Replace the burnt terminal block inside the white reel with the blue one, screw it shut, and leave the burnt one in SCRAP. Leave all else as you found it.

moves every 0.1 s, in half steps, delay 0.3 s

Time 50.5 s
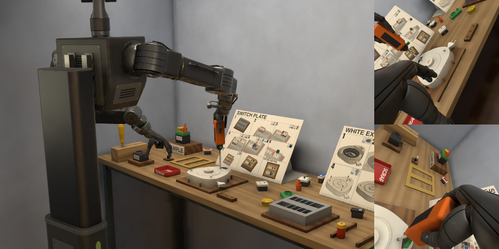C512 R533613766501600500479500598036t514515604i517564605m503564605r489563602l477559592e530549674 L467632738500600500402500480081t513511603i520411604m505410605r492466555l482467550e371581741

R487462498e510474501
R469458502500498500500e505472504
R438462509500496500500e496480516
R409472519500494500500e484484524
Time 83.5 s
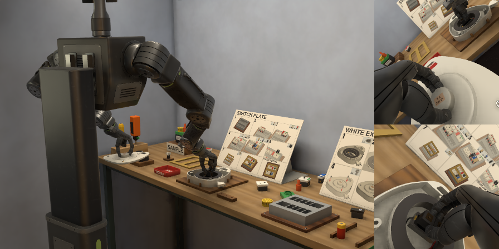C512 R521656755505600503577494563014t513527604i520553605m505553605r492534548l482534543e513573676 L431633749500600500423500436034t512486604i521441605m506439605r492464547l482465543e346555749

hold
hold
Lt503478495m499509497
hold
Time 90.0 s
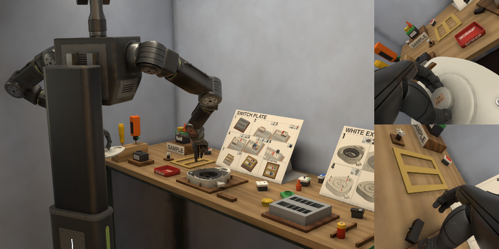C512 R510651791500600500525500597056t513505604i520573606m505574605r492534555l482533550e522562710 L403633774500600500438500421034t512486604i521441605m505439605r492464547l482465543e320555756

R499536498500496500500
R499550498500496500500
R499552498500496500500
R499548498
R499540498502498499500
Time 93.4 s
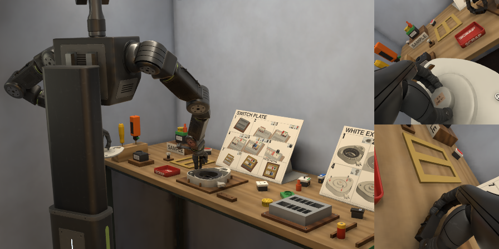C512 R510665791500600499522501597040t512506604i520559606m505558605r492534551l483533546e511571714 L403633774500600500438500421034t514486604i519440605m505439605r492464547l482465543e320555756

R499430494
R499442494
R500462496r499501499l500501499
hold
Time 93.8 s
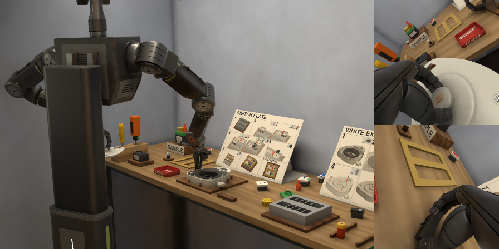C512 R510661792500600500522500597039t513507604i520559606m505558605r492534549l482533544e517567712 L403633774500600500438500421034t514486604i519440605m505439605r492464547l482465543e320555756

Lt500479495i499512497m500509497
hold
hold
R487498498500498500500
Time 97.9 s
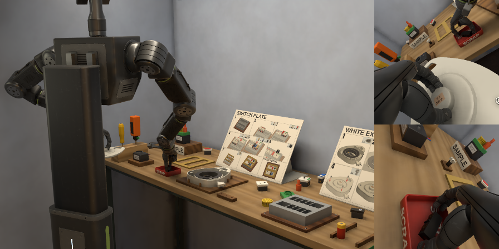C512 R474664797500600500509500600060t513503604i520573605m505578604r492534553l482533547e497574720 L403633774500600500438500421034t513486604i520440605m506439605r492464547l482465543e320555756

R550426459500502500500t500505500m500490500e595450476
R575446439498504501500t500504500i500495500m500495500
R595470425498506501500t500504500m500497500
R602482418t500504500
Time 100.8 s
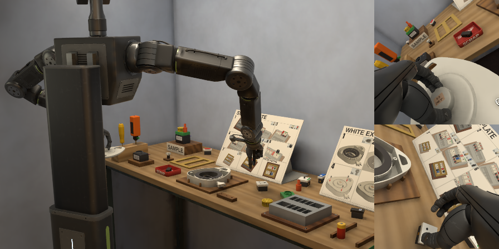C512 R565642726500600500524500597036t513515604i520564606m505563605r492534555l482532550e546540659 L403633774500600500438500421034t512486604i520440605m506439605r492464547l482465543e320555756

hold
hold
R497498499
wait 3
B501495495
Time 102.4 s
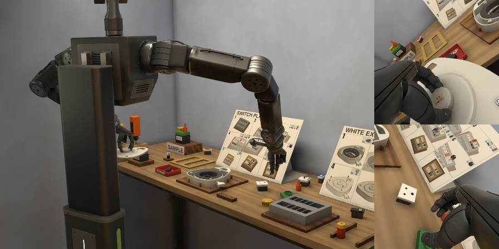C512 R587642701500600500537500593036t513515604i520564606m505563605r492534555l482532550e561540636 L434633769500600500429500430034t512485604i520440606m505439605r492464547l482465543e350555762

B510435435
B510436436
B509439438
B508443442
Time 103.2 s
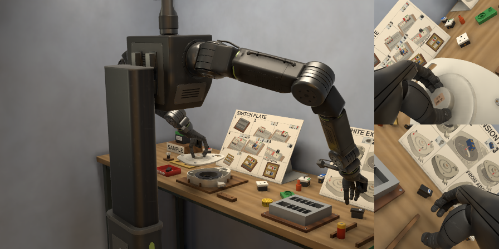C512 R634642615500600500568500574036t513515604i520564606m505563605r492534555l482532550e585540564 L515632733500600500408500460034t512485604i520440606m505439605r492464547l482465543e433555757

B504478478
B502488488
hold
hold
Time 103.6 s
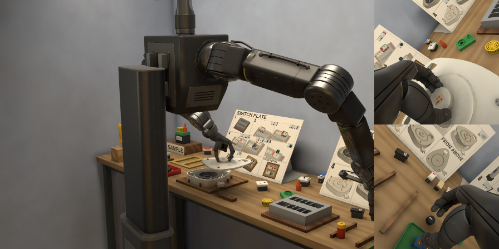C512 R641642584500600500576500565036t513515604i520564606m505563605r492534555l482532550e587540539 L537632715500600500404500472034t512485604i520440606m505439605r492464547l482465543e459555749

hold
hold
hold
hold
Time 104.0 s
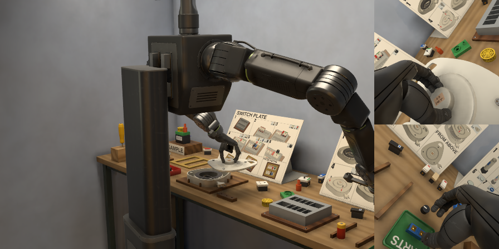C512 R642642578500600500577500563036t513515604i520564606m505563605r492534555l482532550e587540535 L541632713500600500404500474034t512485604i520440606m505439605r492464547l482465543e463555747

hold
hold
hold
R503514501501498497500t500501500i500499500
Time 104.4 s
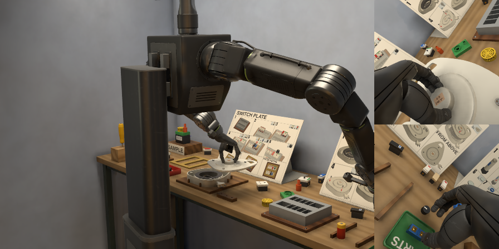C512 R642642578500600500577500563036t513515604i520564606m505563605r492534555l482532550e587540535 L541633712500600500404500474034t512485604i520440606m505439605r492464547l482465543e464555747

R508534498502498496500t500506499i500496499m500498499r500500499l500501499
R514558496504496495500t500502500i500497500m500498500r500500501l500501500
R517570494506494494500t500503500i500498500m500499500r500501500
R515572493t500506500i500497500m500497500r500500499l500500499
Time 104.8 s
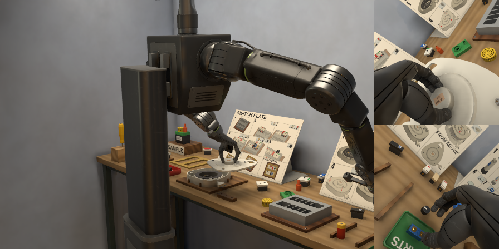C512 R642642579500600500577500563036t513515604i520564606m505563605r492534555l482532550e587541535 L541633713500600500404500474034t512485604i520440606m505439605r492464547l482465543e464555747

R510564494503496493500t500501500i500499500m500500501r500500499l501500500
R505552497t500499500i500501500m500499500r500499500
R502544499i500501500r500500501l500500501
R500536500i500501500
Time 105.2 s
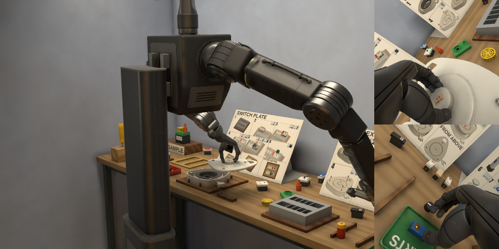C512 R645653578503600503575496566029t513519604i520560605m505561605r492534555l482533550e587552540 L541632713500600500404500474034t512485604i520440606m505439605r492464547l482465543e464555747

R500532500
R499520498
hold
hold
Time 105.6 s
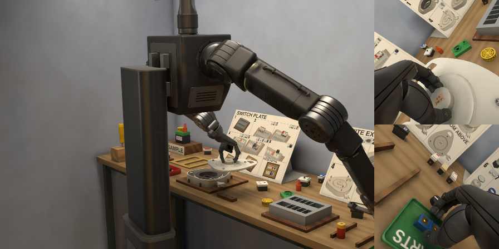C512 R646662578504600504574494566029t513519604i520560605m505560605r492534556l482533550e586561544 L541632713500600500404500474034t512485604i520440606m505439605r492464547l482465543e464555747

R498500501t500502500i500497500m500498500
Rt500505500i500495500m500496500
Ri500495500
Rt500504500i500495500m500496500
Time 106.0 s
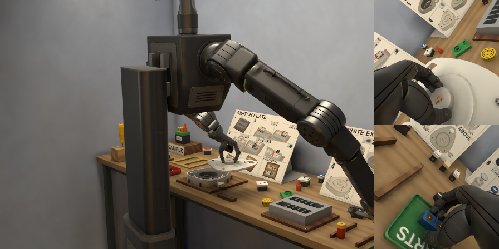C512 R646665577505600503575494566029t513518604i520561605m505560605r492534556l482533550e585563546 L541633713500600500404500474034t512485604i520440606m505439605r492464547l482465543e464555747

Rt500504500i500495500m500496500
Ri500495500m500496500
Rt500503500i500494500m500496500
Rt500499500i500499500m500496500
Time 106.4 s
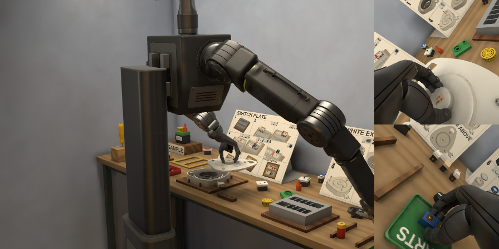C512 R646665578505600503575494566019t513523604i520555605m505556605r492534556l482533550e585564547 L541633713500600500404500474034t512485604i520440606m505439605r492464547l482465543e464555747

Rt500502499i500498499m500499500
Rt501508498i499497498m500499499r500500499l501500499
Rt501513496i499495498m500498498r500500497l501500498
Rt501512497m500497498
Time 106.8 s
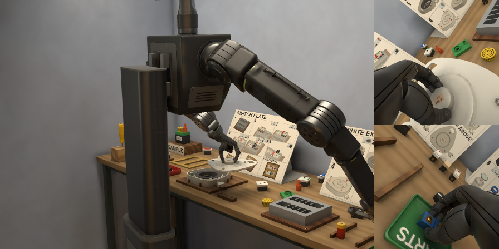C512 R646665578505600503575494566016t513523605i520551606m505552605r492534556l482533550e585564546 L541633713500600500404500474034t512485604i520440606m505439605r492464547l482465543e464555747

Rt501510497m500496498l501500498
Rt501509498i499494499r500500498l500500498
Rr500500498
Ri499494498r500500498l500500498 Li499512497
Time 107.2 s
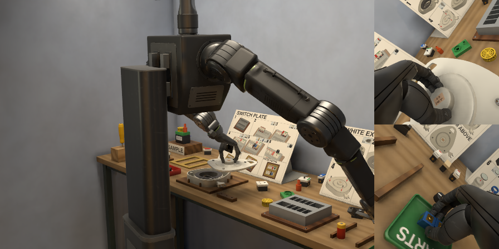C512 R646665577505600503575494566014t513526604i520552605m505553605r492534553l482533549e585564547 L541633713500600500404500474034t512485604i520440606m505439605r492464547l482465543e464555747

hold
R497490499t501510497r500500498l500500498
R497476499
R497456499
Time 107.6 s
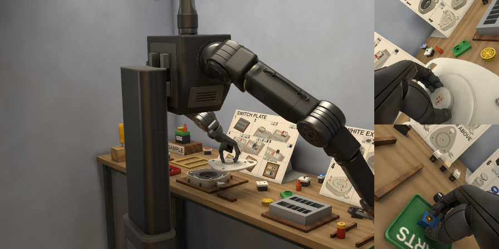C512 R646665578505600503575494566014t513525604i520551605m506553604r492534551l482533546e585564547 L541633713500600500404500474034t512485604i521440606m505439605r492464547l482465543e464555747

R499438498r500501498l500501498
R497432499
R497436499
R497454499
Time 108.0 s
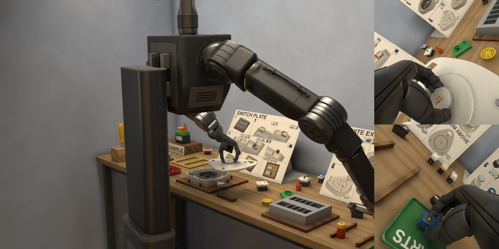C512 R646660578505600503575494566014t513525604i520551605m506553604r492534549l482533545e586561544 L541633713500600500404500474033t512485604i521441606m505439605r492464547l482465543e464555747

R497474499t502510497m499496499r500501499l500501499
hold
R497496499
hold
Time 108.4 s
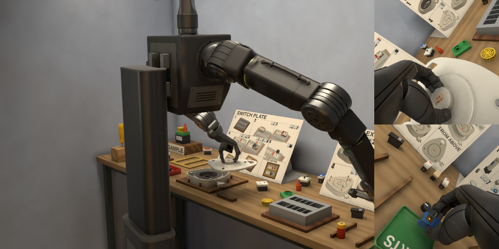C512 R647650577505600503575494566014t513525604i520551605m506553604r492534548l482534543e586551538 L541633713500600500404500474033t512485604i521441606m505439605r492464547l482465543e464555747

hold
R492498530500504500500
R487496564500508500500
R480496598500512500500
R475494618500516500500
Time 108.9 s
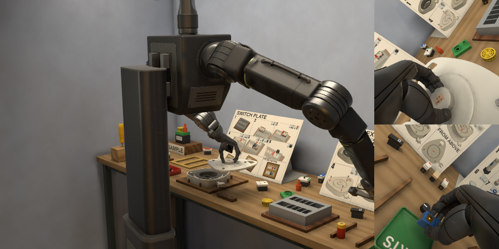C512 R646650577505600503575494566014t513525604i520551605m505552605r492535547l482535542e586550538 L541633713500600500404500474033t512485604i521441606m505439605r492464547l482465543e464555747

R472494629500516500500
R471494631501518497500
R472494633501518497500
R472494633501518497500e514548566
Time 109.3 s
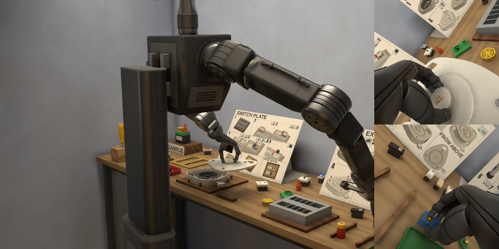C512 R645650589505600503578494563014t513525604i520551605m505552605r492535547l482535542e586554540 L541632712500600500404500474033t512485604i521441606m505439605r492464547l482465543e464555747

R474494632499518498500
R474494632499518498500
R475494634500518500500
R472494633500516500500
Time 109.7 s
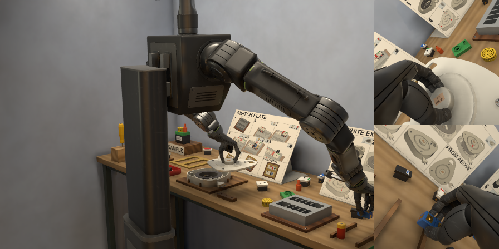C512 R640649614506600502585494553014t513525604i520551605m505552605r492535547l482535542e587562548 L541632713500600500404500474033t512485604i521441606m505439605r492464547l482465543e464555747

R472494633499516498500t500510497r499501500e507540610
R472494633499516498500e503534617
R472494633499518498500e496530626
R474492632500518500500e488524631
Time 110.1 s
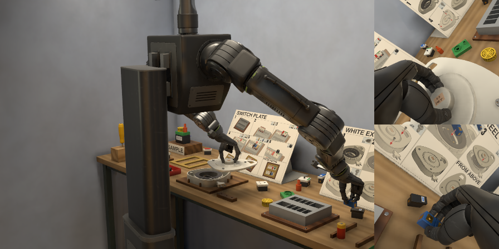C512 R636648637506600501590494543014t513525604i520551605m505552605r492535547l482535542e590570563 L541633713500600500404500474033t512485604i521441606m505439605r492464547l482465543e464555747

R473492630499518498500e479518636
R473494626499518498500e471510639
R474494613501516497500e468502629 Lt503479496i497512497
R479494594501512497500
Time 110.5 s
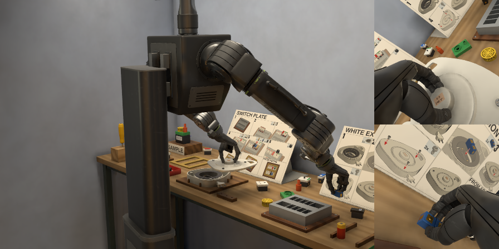C512 R632648660506600500594494534014t512526604i520551605m505552605r491536547l482535542e589576584 L541633713500600500404500474033t512485604i521441606m505439605r492464547l482465543e464555747

R487494559502508499500
R493496527
hold
hold
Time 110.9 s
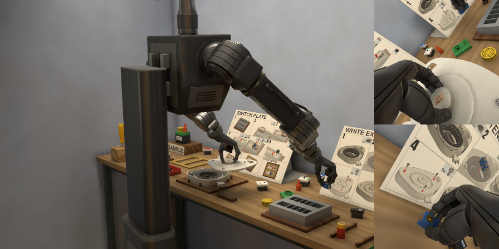C512 R628647681507600499597494525014t512526604i520551605m505552605r491536547l481535542e584577606 L541633713500600500404500474034t512486604i520441606m505439605r492464547l482465543e464555747

hold
hold
Lt501479495m501509497
hold
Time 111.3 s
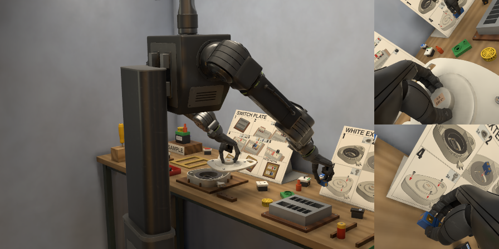C512 R627647685507600499597494523014t512526604i520551605m505552605r491536547l481535542e583576611 L541633713500600500404500474034t513486605i520440606m505439605r492464547l482465543e464555747

R501498495
hold
hold
hold
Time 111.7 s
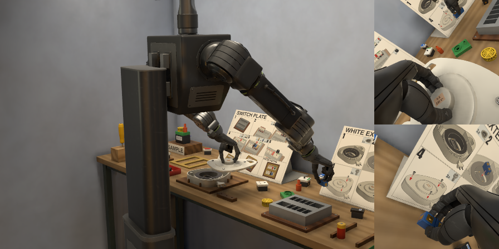C512 R627647685507600499597494523014t512526604i520551605m505552605r491536547l481535542e583576611 L541633713500600500404500474034t513486604i520440606m505439605r492464547l482465543e464555747

hold
B498502502
B494509508
B488519518
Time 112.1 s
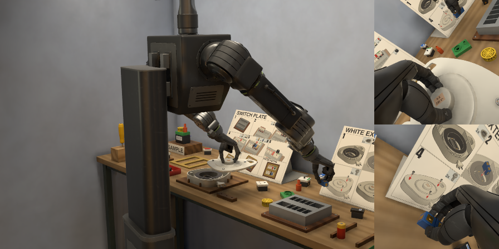C512 R627647684507600499597494523014t512526604i520551605m505552605r491536547l481535542e583576610 L541633713500600500404500474034t512486604i520440606m506439605r492464547l482465543e464555747

R493496500499500498500 B480529527
B474537535
R489494504 B469544542
B465549548
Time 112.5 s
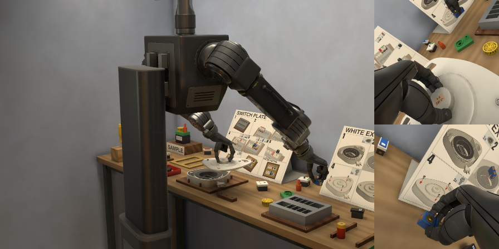C512 R623647689506600500597494525014t512526604i520551605m505552605r491536547l481535542e579576615 L536632715499600500404500471034t512486604i520440606m506439605r492464547l482465543e456555749

B462553551
B460554552
R500498496 B461553552
B463551550
